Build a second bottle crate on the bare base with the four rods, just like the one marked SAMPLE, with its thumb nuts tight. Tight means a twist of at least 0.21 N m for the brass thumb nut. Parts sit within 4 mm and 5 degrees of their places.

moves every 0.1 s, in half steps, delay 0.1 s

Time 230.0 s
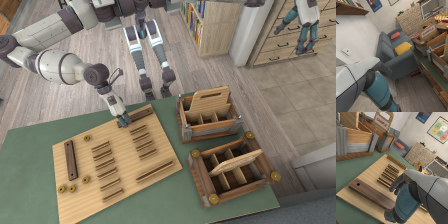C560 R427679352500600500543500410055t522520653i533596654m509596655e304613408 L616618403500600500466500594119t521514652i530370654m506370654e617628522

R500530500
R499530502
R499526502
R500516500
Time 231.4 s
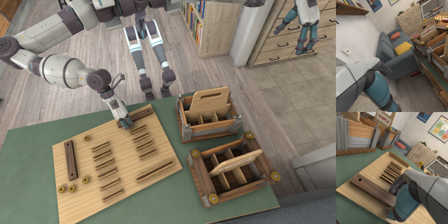C560 R427686352500600501543500410042t522526653i533589654m509588654e305615408 L616618403500600500466500594119t521514652i530370654m506370654e617628522

Rt500504500i500496500m500496500
Rt499504500i500496500m500496500
Rt499504500i500496500m500495500
Rt499500500i500495500m500501500
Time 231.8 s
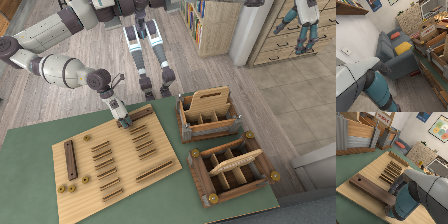C560 R427686351500600501543500410034t522530653i533584655m509584654e305615408 L616618403500600500466500594119t521514652i530370654m506370654e617628522

R500498500t501512497i500495499m499495498
R500494500t502525493i499490497m499489496
R500484500t504536488i498485495m499484494
R500474500
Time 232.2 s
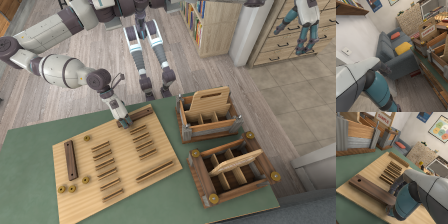C560 R427685351500600501543500410031t522532653i534583655m509583654e305615408 L616618403500600500466500594119t521514652i530370654m506370654e617628522

R500460500i498483495m499483494e500484500
R500452500e500482500
R500458500e503486499
R500470500
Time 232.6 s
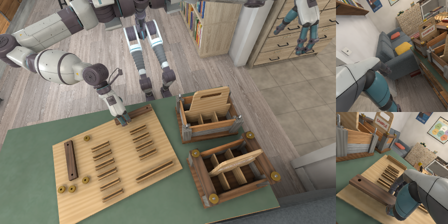C560 R427676351500600500543500410030t522533653i534583654m509583654e304612408 L616618403500600500466500594119t521514652i530370654m506370654e617628521

R500484500
hold
hold
R513480485500490500500
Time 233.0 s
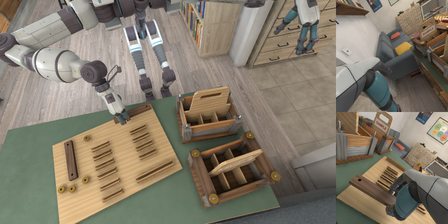C560 R427673352500600500543500410030t522533653i534583654m509583654e304611409 L616618403500600500466500594119t521514652i530370654m506370654e617628521

R528458468500478500500
R542438451500464500500
R555424437501454498500
R564416433499450497500
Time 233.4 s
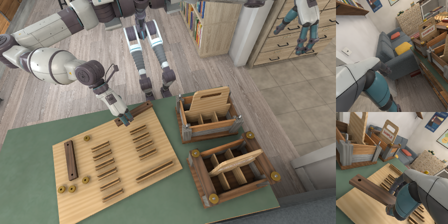C560 R434663344500600501561501421030t522533653i534583654m509583654e307609404 L616618403500600500466500594119t521514652i530370654m506370654e618628521

R572416435499448497500e562474437
R580420442499448497500e574470432
R589422450499448497500
R597430459501450498500
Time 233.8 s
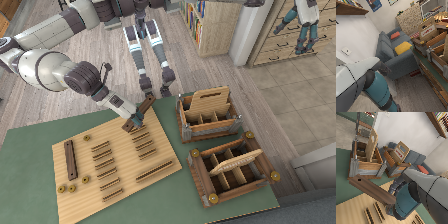C560 R450645330501600501587500450030t522533653i534583654m509583654e321604390 L616618403500600500466500594119t521514652i530370654m506370654e617628521

R602438467501452498500
R607448479499454497500
R607462490499458497500e606490446
R602486504500464500500e600496454
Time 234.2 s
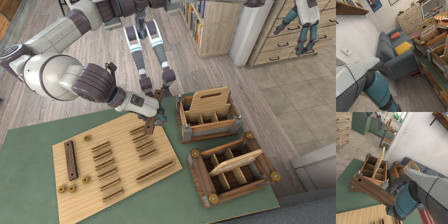C560 R473633324502600502599499485030t522533653i534583654m509583654e344602375 L616618403500600500466500594119t521514652i530370654m506370654e617628521

R593504515500470500500e587502465
R580522521500476500500
R568528526498480499500
R557534529499484497500
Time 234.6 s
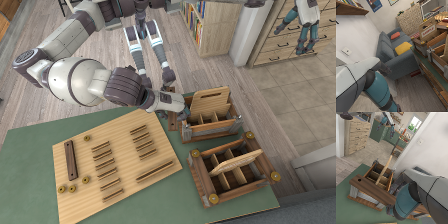C560 R492634327501600502600499507030t522533653i534583654m509583654e364602366 L616618403500600500466500594119t521514652i530370654m506370654e618628521

R550536529501488498500e536516491
R542534524500492500500
R532526521500494500500
R516516512
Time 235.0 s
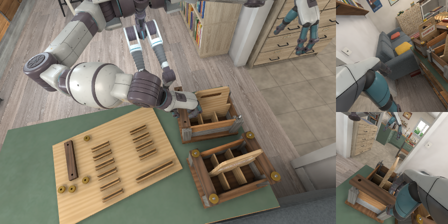C560 R502642333501600502599499515030t522533653i534583654m509583654e373605364 L616618403500600500466500594119t521514652i530370654m506370654e617628521

hold
hold
R499498502
hold
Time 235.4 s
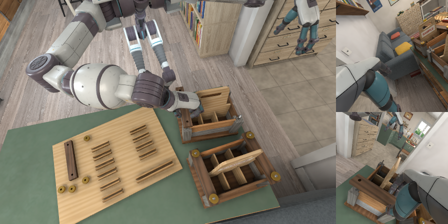C560 R504643334501600502599499516030t522533653i534583654m509583654e374607363 L616618403500600500466500594119t521514652i530370654m506370654e617628521

R502500501
R500504500500498500500
R500510500
R500516500
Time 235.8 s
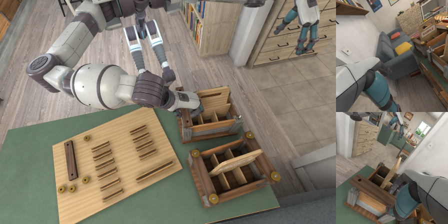C560 R504644334501600502599499517030t522533653i534583654m509583654e374607363 L616618403500600500466500594119t521514652i530370654m506370654e617628521

R500518500
R500518500
hold
hold
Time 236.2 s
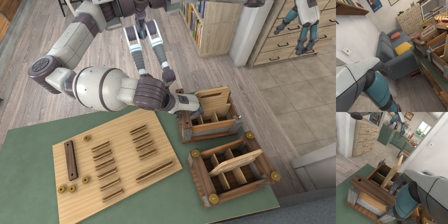C560 R504647334501600502599499517030t522533653i534583654m509583654e374609363 L616618403500600500466500594119t521514652i530370654m506370654e617628521

hold
R500500500
R500504500
R500520500
R500536500499500502500e497510501
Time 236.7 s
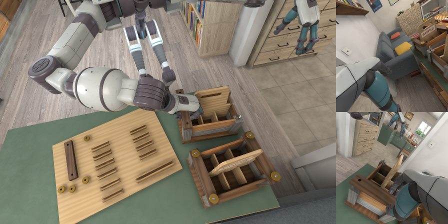C560 R504648334501600502599499517030t522533653i534583654m509583654e374609363 L616618403500600500466500594119t521514652i530370654m506370654e617628521

R500536500e497508501
R499524502e497506501
R499512502
hold
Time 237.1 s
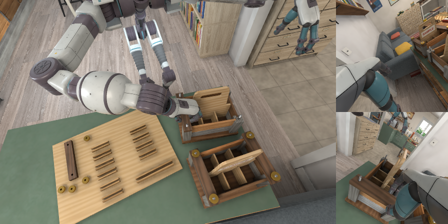C560 R504655334500600502599499517030t522533653i534583654m509582654e374611364 L616618403500600500466500594119t521514652i530370654m506370654e617628521

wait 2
R500502500t501517496i499491498m500492498
R500500500t500501500i500499500m500499500
Rt500499500i500501500m500501500
hold
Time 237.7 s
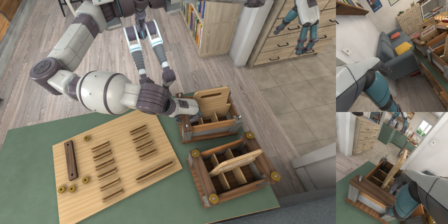C560 R504654334500600502599499517032t522531653i534583655m509583655e373612364 L616618403500600500466500594119t521514652i530370654m506370654e617628521

Rt500500499i500501500m500501500
Ri500501500m500501500
Rt500496500i500505500m500505500
Rt500492500i500510499m500509499
Rt500492501i500508500m500508500
R500496500t500495500i500504500
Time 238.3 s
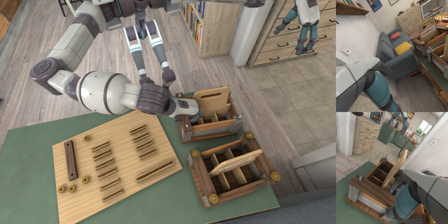C560 R504655334500600502599499517042t522527653i534589655m509589654e374612364 L616618403500600500466500594119t521514652i530370654m506370654e617628521

R500472500t500499500
R497444501t500499500i500501500m500501500
R484418495i500501500e492460502
R463414488500498500500m500501500e478458506
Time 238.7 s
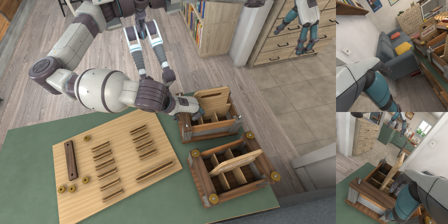C560 R504649334501600502599499517051t521522653i534594655m509594655e374609363 L616618403500600500466500594119t521514652i530370654m506370654e617628521

R424444475500496500500e455480511
R391488465500494500500e429506519
R376514458500494500500e421516524
R376522458502492501500i500501500m500501500e424516528
